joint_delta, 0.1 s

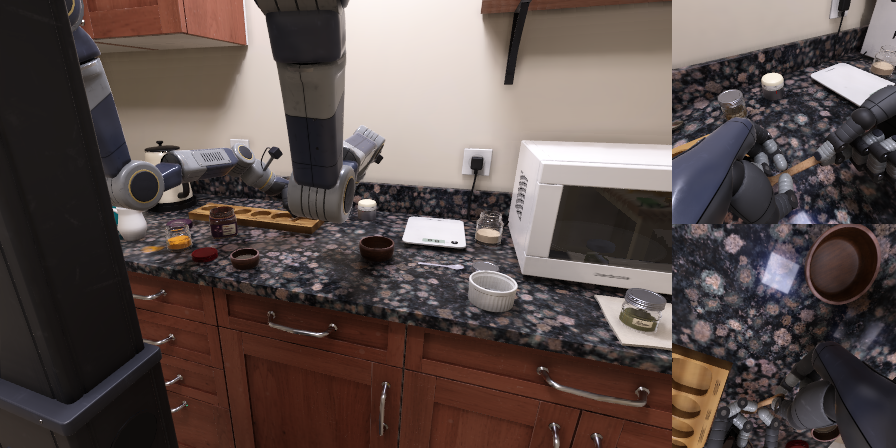R joints -12 27 10 66 24 -87 108, 536 -29 105, 21 89 -40, -16 -38 -91, 0, tips 15 40 124, 16 55 125, 6 44 66, -9 40 59, -21 39 53. L joints -7 21 1 65 38 -53 -9, 552 18 78, -12 -54 -83, -98 21 0, 0, tips 18 -35 107, 19 -54 108, 6 -45 67, -10 -41 59, -21 -41 54. Torso joints 825. Base. Camera -315 -395 409, 88 33 -35, 35 -94 -1

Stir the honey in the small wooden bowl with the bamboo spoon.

R500500500500500500500501t502509497i501491497m500500498r499501498l500501499 L500500500500500500499503t500503500i500497500m500500500r500500500l500500500 B500500500
